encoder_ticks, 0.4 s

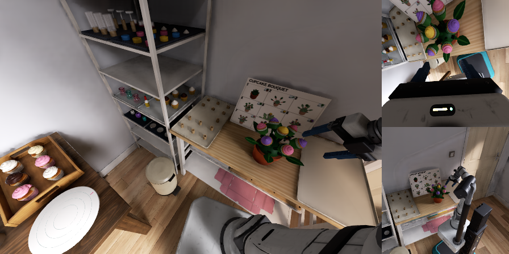R joints 40 -15 121 27 74 157, 355 -122 308, 30 33 -90, -37 -83 -43, 80. Torso joints 391. Base. Camera -3 178 641, 64 23 -73, 34 -94 0
2508,1881,3428,2360,2894,3840,80,391,0,0,2048

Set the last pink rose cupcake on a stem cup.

2512,1876,3404,2355,2924,3851,80,391,0,0,2048
